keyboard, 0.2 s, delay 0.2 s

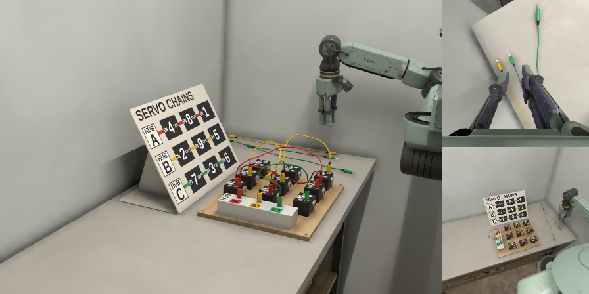R 383 453 1779, 10 99 9, -73 13 -68, 24. Base. Camera 604, 1 30 95, 100 -3 0

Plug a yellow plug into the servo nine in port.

> d9 f18 w20 q2
